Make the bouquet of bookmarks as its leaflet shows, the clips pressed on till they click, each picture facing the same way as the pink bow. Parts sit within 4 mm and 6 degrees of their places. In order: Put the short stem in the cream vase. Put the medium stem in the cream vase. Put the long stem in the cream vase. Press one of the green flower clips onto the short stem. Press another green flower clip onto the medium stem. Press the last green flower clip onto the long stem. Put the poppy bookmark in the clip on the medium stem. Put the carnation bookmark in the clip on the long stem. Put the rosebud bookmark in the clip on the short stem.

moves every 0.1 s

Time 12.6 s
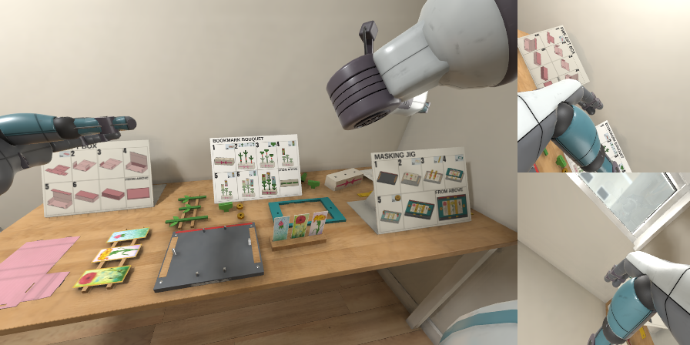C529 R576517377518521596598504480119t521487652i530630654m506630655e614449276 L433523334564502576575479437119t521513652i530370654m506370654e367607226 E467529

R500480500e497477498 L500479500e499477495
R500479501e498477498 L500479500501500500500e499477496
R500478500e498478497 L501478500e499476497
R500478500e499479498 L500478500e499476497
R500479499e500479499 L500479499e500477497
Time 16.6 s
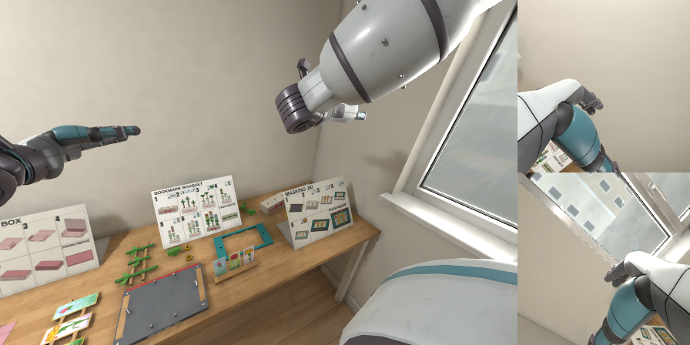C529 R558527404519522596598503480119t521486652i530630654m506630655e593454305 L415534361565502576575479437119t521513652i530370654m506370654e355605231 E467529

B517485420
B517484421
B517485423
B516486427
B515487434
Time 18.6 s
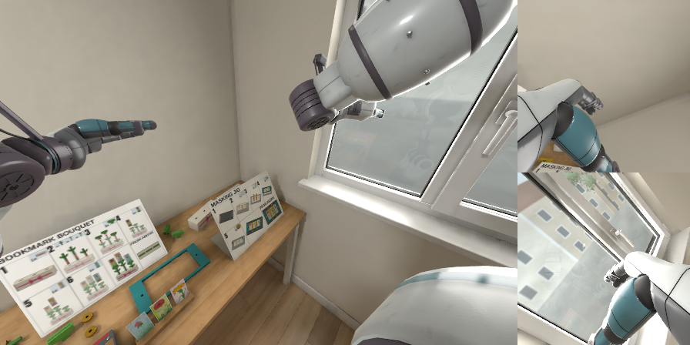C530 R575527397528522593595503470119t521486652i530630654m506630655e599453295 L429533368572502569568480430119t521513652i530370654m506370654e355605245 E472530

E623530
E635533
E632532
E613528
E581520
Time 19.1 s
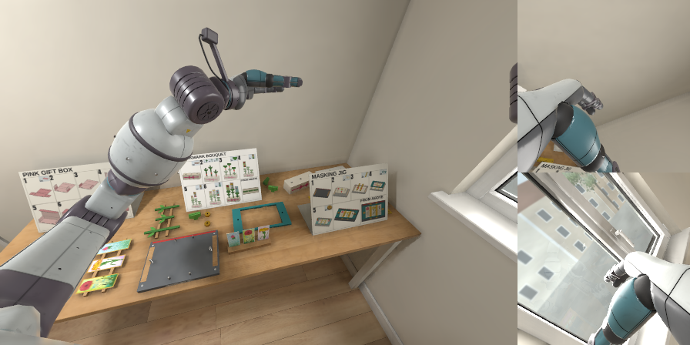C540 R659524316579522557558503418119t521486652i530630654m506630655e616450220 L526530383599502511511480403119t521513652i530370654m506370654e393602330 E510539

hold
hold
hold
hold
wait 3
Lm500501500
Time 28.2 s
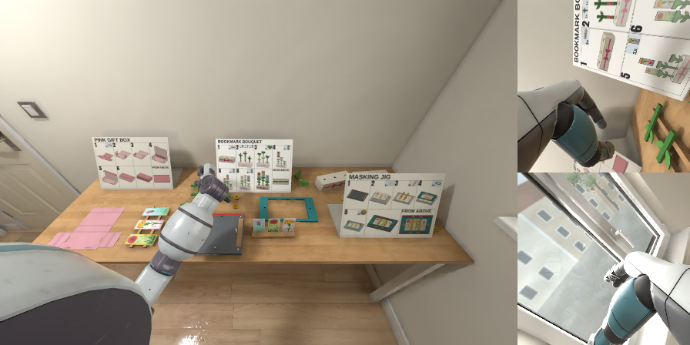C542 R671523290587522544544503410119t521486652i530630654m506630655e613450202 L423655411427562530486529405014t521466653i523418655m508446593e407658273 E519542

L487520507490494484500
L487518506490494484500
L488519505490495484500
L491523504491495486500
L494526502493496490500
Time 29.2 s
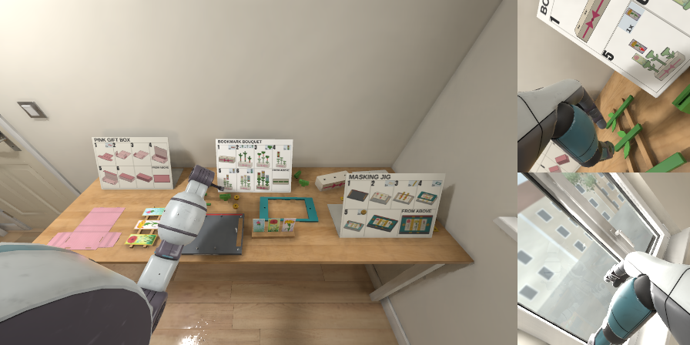C542 R671523290587522544544503410119t521486652i530630654m506630655e613450202 L417672414450587506504510401014t521466653i523418655m508446593e414659280 E519542

hold
L512510500e505502500
L523519501500499500500e513504500
L524523500
L516518501
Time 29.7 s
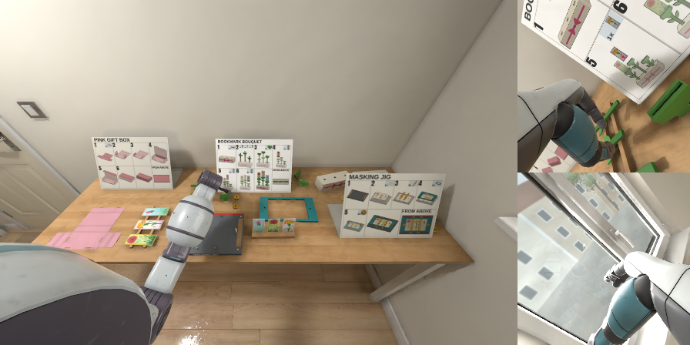C542 R670523290587522544544503410119t521486652i530630654m506630655e613450202 L424679414450587506505510401014t521466653i523418655m508446593e417660279 E519542

L507517500
L500515500
L498512500
L499509500
L500505500
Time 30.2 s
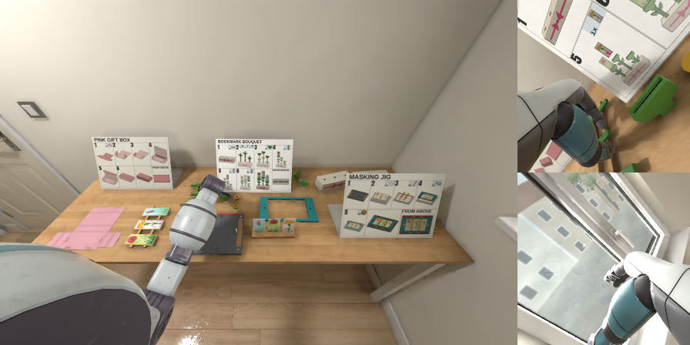C542 R671523290587522544544503410119t521486652i530630654m506630655e613450202 L425685414450587506505510401014t521466653i523418655m508446593e419661278 E519542

hold
Lt501498500i501503500
Lt501495500i501506500
Li501506500
Lt500495500i500506500
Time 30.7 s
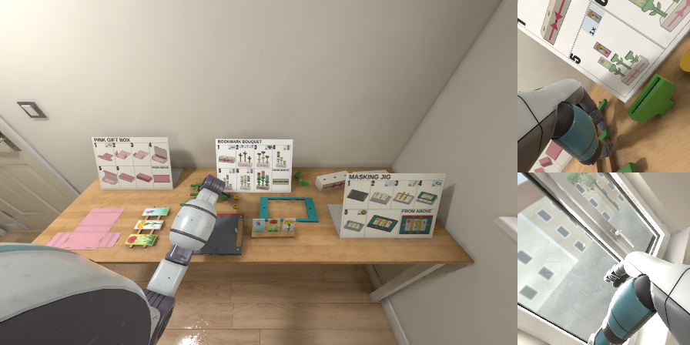C542 R671523290587522544544503410119t521486652i530630654m506630655e613450202 L425685414450587506505509401007t521462653i524423655m508446593e419661278 E519542

Lt500496500i500506500
Lt500496500i500506500
Lt500496500i501506500
L499500500t500496500i501507500
Lt501497499i501505498
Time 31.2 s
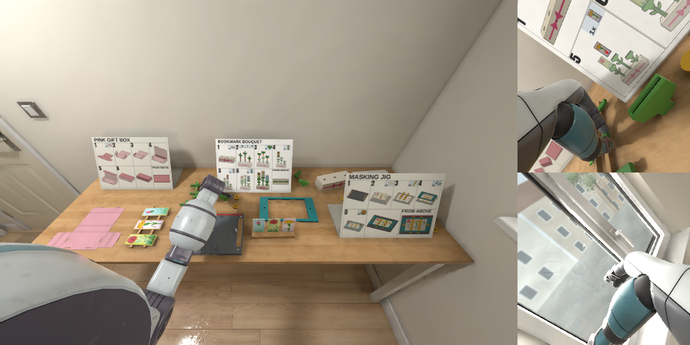C542 R671523290587522544544503410119t521486652i530630654m506630655e613450202 L425685414450587506505510401001t521459654i524429656m508446593e419661277 E519542

Lt501492497i502510496m500500497
Lt501486495i502513494m500501496
Li502513495m500500496
Lt502486496i502514495m500500496
L500496500m500500496
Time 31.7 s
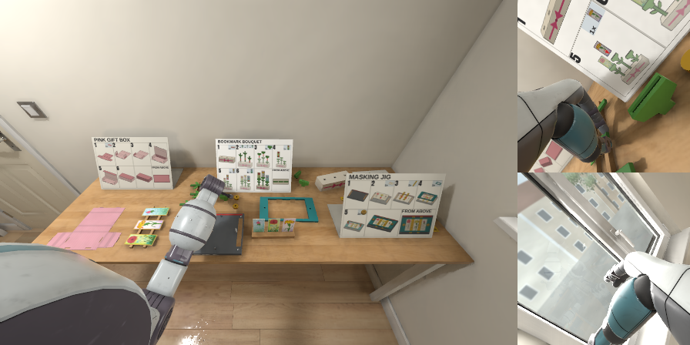C542 R671523290587522544544503410119t521486652i530630654m506630655e613450202 L425685414450587506505510401000t521457653i524431655m508446587e419661277 E519542

L500492500m500500496
L500486500m500500496
L501482500
L501478500m500500496
L500479500
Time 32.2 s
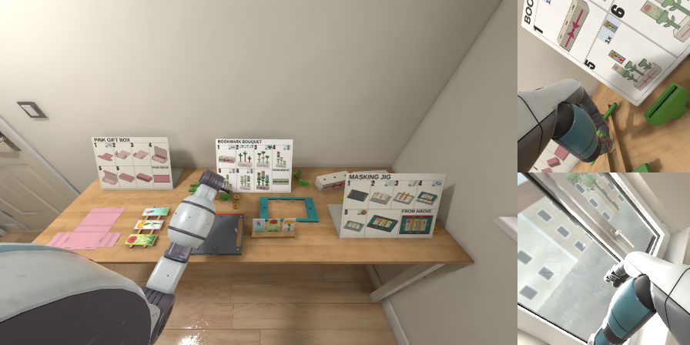C542 R671523290587522544544503410119t521486652i530630654m506630655e613450202 L425677414450587506505510401000t521458653i524431655m508446581e419660279 E519542

L500486500
Lm500499498
L500500500
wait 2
L500500500
Rm500499500
Ri497500500m500482500
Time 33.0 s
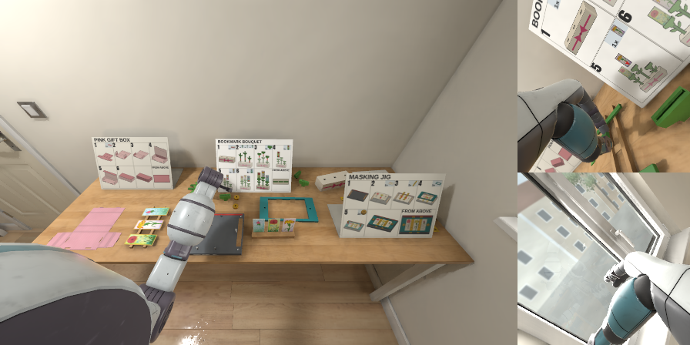C542 R671523290587522544544503410119t521486652i530630654m506630654e613450202 L425674414450587506505510401000t521458653i524431655m508445579e419660280 E519542

Ri494500500m500450485
Ri493500499m502434457
Ri495500499m503448443
Rm503476457
hold
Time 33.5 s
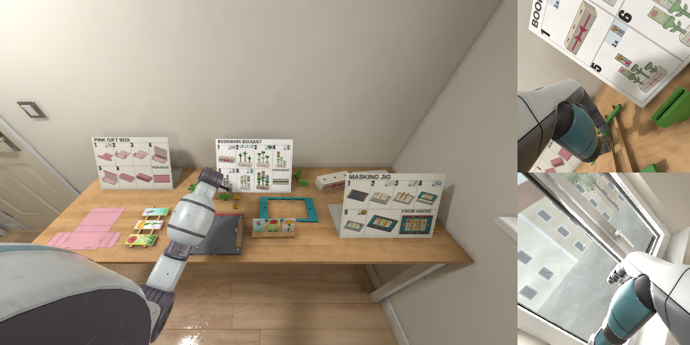C542 R671523290587522544544503410085t521486652i522629653m509555596e613450202 L425674414450587506505510401000t521458653i524431655m508445579e419660280 E519542

Rm500499494
hold
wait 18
Lt503486496i502513495
hold
R502510496502501504500t500503501i499489502 L508493497500502502500
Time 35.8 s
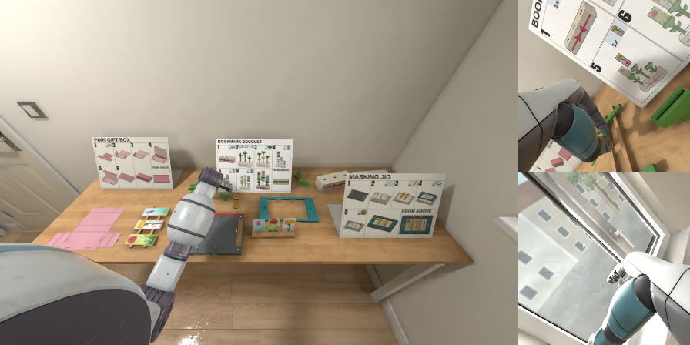C542 R671523290587522544544503410085t521486652i522629653m508554593e613450202 L425674414450587506505510401000t522457653i524431655m508445579e419660280 E519542

R506528489506504510500t500507501i499486502 L523480493501505506500
R510541484508505515500t500510501i500485501 L537472488502509509500
R511547482509506517500t500510500i500489500 L547473484503511511500e501501497
R508546483509506517500t500510500i500490500 L550478482502512512500
R503545485509506517500t500510500i500490500 L550481483502512513500
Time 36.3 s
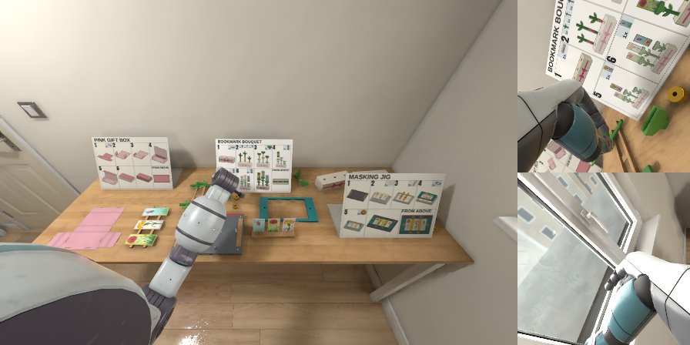C542 R674544283584537540532525409062t522500653i521609654m508554593e625460195 L443662408439577518487513402000t522457653i524431655m508445579e419660279 E519542

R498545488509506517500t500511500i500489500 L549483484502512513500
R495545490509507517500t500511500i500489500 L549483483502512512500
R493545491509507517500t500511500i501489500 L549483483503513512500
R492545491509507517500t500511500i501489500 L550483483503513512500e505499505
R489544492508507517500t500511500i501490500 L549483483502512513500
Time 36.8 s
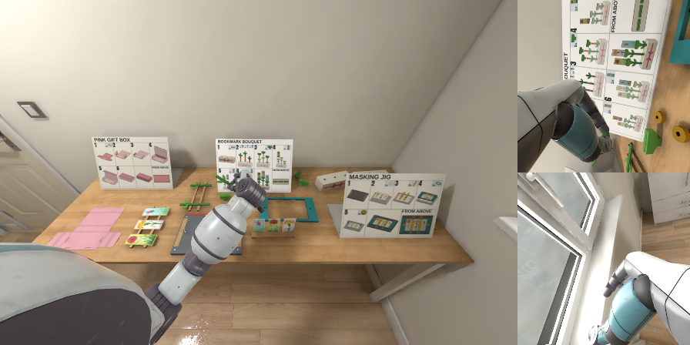C542 R671568277575554537509547412036t522516653i522591654m508554593e638476186 L469652399429560537462512408000t522457653i524431655m508445579e423661279 E519542

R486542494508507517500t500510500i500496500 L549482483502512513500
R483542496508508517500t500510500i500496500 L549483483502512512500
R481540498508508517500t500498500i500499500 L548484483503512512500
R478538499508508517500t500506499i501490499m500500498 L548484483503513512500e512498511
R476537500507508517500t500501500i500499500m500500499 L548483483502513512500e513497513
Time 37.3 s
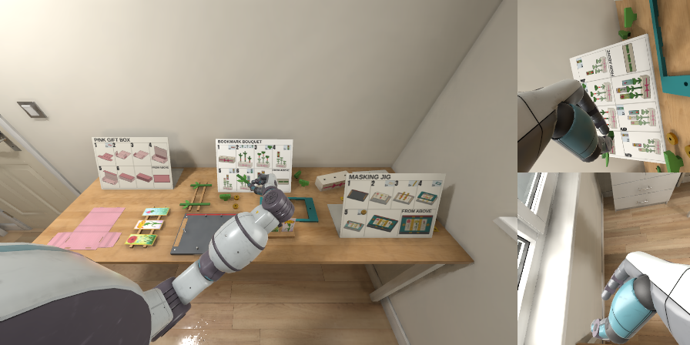C542 R661590274562569536481558421023t522525653i523584654m508554592e647493180 L495642391428541556441505420000t523452651i525436653m508445579e429661284 E519542

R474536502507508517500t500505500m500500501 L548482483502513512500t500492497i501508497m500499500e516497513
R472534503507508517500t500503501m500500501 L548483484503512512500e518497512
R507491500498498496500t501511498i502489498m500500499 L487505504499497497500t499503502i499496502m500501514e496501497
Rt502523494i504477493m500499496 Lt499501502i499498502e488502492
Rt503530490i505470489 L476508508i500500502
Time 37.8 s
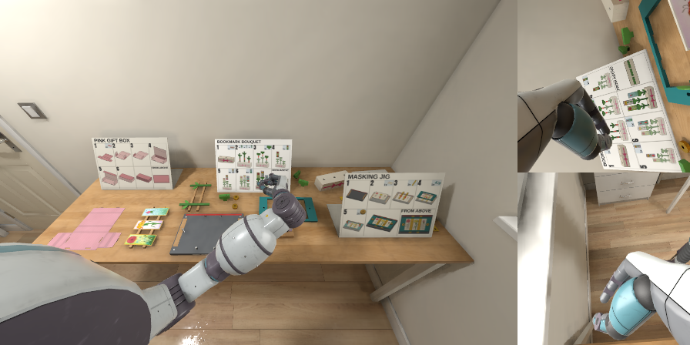C542 R657596274557574536472559424003t523540651i525572652m509554591e649498179 L502639388429536561435502424000t522454653i525434655m509446590e431660286 E519542

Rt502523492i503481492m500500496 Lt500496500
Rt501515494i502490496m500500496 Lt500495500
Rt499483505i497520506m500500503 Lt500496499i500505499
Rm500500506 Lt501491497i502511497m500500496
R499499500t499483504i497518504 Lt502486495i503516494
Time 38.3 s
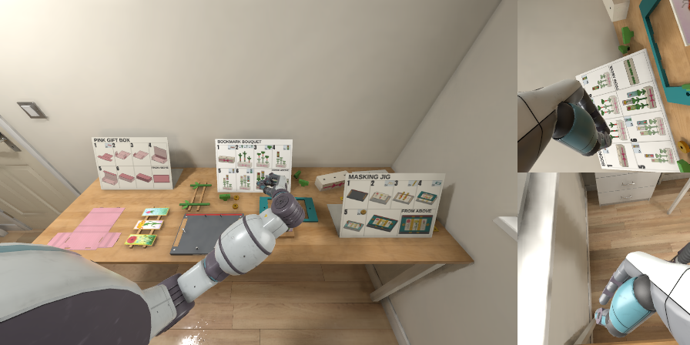C542 R657596275558573536472559424007t522539652i524578654m509554591e649498179 L502639388430536561435502424000t521452653i525436655m508445592e431660286 E519542

Rt499493501m500501502 Lt501487496i502512496m500500496
L499500500t502485495i502514495m500500496
Li502514495m500500496
R500510504503499502500 L502502500498502499500t502487496i502511496m500500498
R498530512508499505500 L502507500493506496500t501498498i500500499m500500502
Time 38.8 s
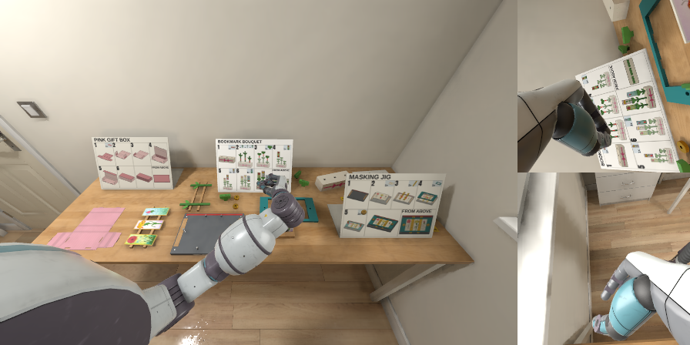C542 R657596275558573536472559424017t521532653i523584655m509554593e650499179 L502639388430537561435502424000t521451653i526437655m508445585e432660286 E519542

R494546519511499507500 L501512500488510494500t501510500i498487501m500500506
R490551522513499508500 L502513500486512493500t500514500i497480501m500500507
R485549524513500509500 L503512501487512493500i497482501
R480546527513501510500 L502512501487512492500i499490499
R477540527511502510500 L501513501487511493500
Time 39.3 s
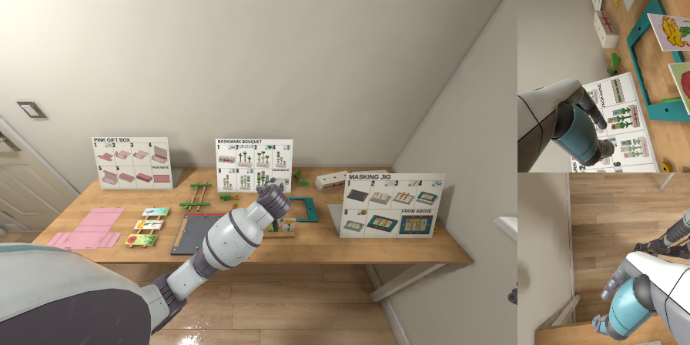C542 R651622287547571552462569439017t521532653i523584655m509554593e659525179 L504647388448558563420494440013t521465653i523418656m509445593e425659286 E519542

R478530524509503508500 L501510501489509494500i500499499
R481522520507504507500 L501508501491507495500
R482519519506504507500e499577499 L501507501492507495500
R479517523506506508500e496577506 L501508501491508495500
R475516529505508509500e494573518 L501510501490509495500
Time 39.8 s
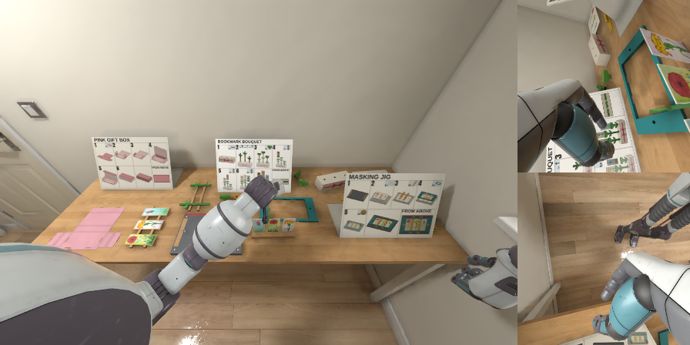C542 R640634299540571558447570451017t521532653i523584655m509554593e660564180 L506652388463573558412493453014t521466653i523418655m509445593e419657288 E519542

R471513533504510510500 L501511502489509494500
R468510536503512512500 L501513503488510493500
R468506537502514512500 L501514503487511493500
R469501537501515512500 L501514503486512493500
R470497535499515513500 L501514503486512492500
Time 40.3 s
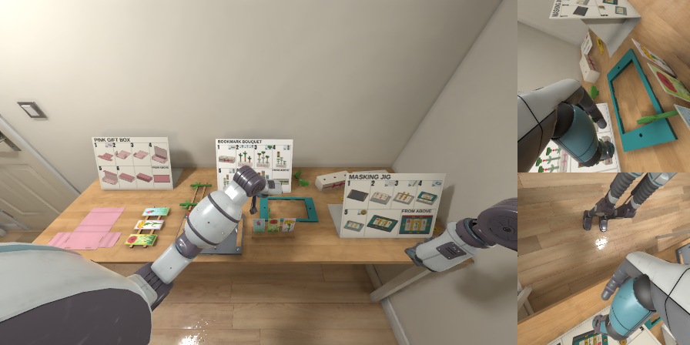C542 R624639317538577552424558469017t521532653i523584655m509554593e654597198 L508660389481587546404494472014t521466653i523418655m509445593e414654293 E519542

R471494534498514513500 L502515503486512492500
R472492535497514512500 L501515503486512493500
R473490535496515512500 L502515503486512493500
R473489535494515512500 L502517503486511492500
R472487536494514512500 L501520503488510493500
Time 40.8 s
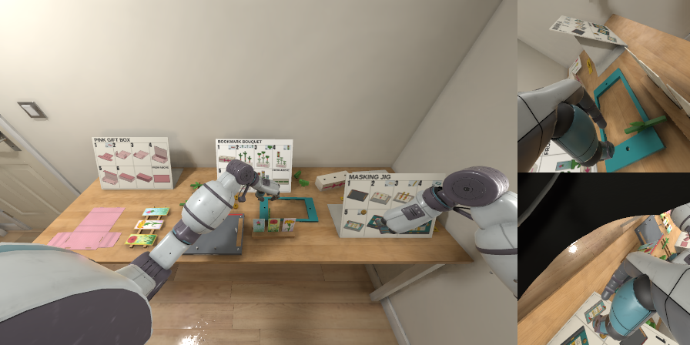C542 R610635333532587538409539487017t521532653i523584655m509554593e646612224 L509667389499596528400501492014t521466653i523418655m509445593e412650299 E519542

R471486537493514511500 L501519503491508495500
R471486538493514510500 L500512501495504497500
R470486540492514510500 L500504500
R469485541492515509500e473505555
R467485542491515508500
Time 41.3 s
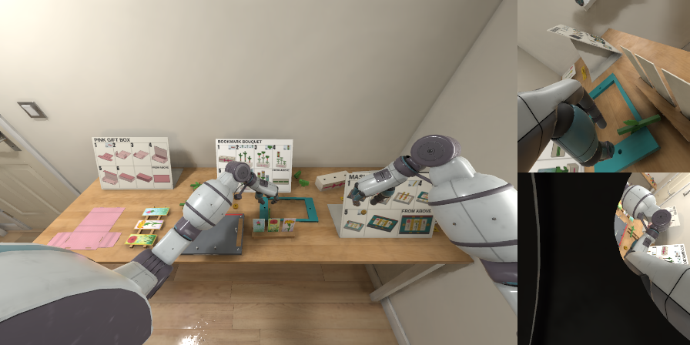C542 R595628353521596518402520508017t521532653i523584655m509554593e634617253 L510673389507598517400507501014t521466653i523418655m509445593e412649300 E519542

R466486543491515507500
R465485544491515506500e481483549
R464485543491515504500e483478547
R466489539492514503500e478483542
R470501532493512503500
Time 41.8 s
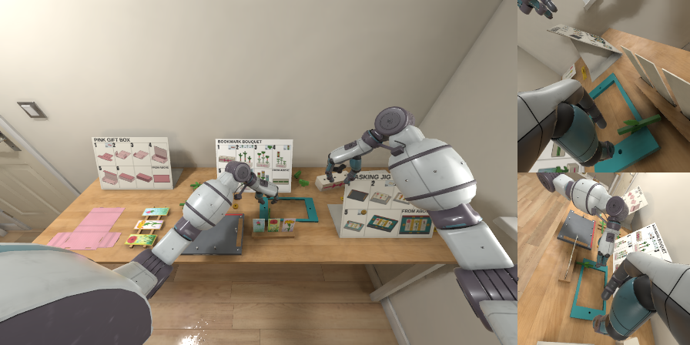C542 R574620376511599493407513534017t521532653i523584655m509554593e621610279 L510673389507598517400507501014t521466653i523418655m509445593e412649300 E519542

R478508522496508502500
R490508510499504500500
R499503502
hold
hold
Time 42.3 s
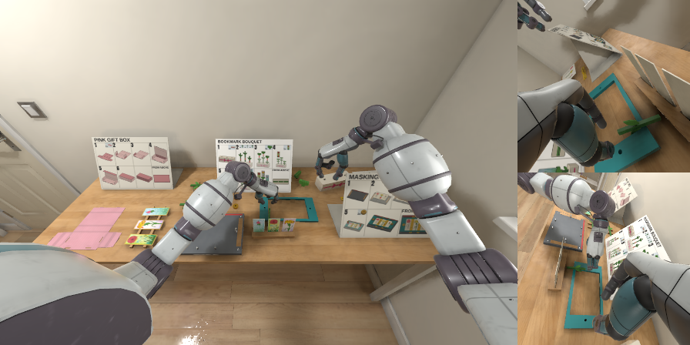C542 R568622382509599488409513540017t521532653i523584655m509554593e616610285 L510673389507598517400507501014t521466653i523418655m509445593e412649300 E519542

hold
hold
R500501501 L500501501
hold
L500501500
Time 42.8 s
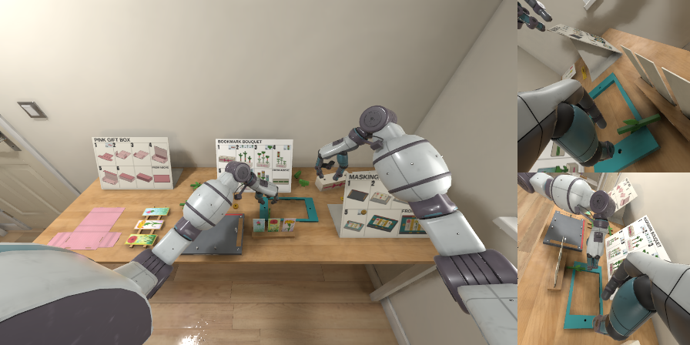C542 R568623382509599488409513540017t521532653i523584655m509554593e616610284 L510674389507598517400507501014t521466653i523418655m509445593e412649300 E519542

hold
hold
L502504482502500502500
L505508465504500504500
L505511463503501504500
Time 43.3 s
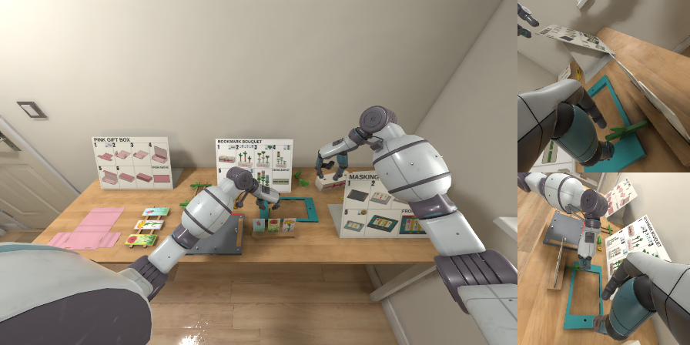C542 R568623382509599488409513540017t521532653i523584655m509554593e616610284 L511676380504598520400504501014t521466653i523418655m509445593e410651295 E519542

L503510475502500502500
L501514488
L500517496
L500513501
L500509501
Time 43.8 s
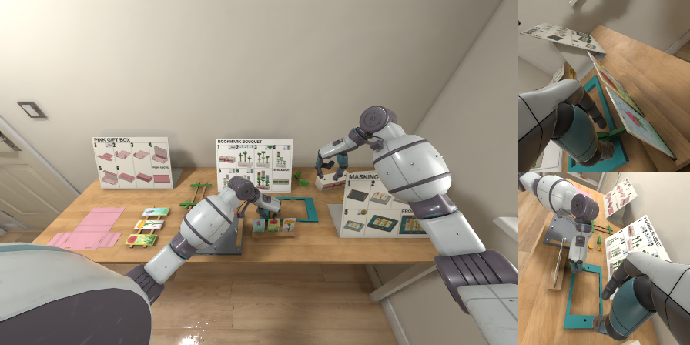C542 R568623382509599488409513540017t521532653i523584655m509554593e616610284 L512683376503598521400503501014t521466653i523418655m509445593e408653290 E519542

L500505500
hold
hold
hold
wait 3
L500499500
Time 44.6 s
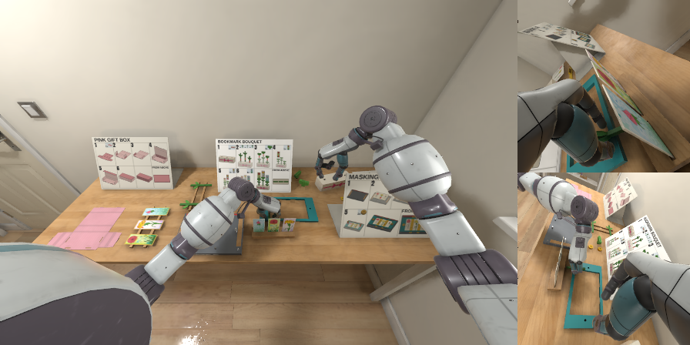C542 R568623382509599488409513540017t521532653i523584655m509554593e616610284 L512684376503598521400503501014t521466653i523418655m509445593e408653290 E519542

hold
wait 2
L500501500
L500502500
L501503500
L501504500
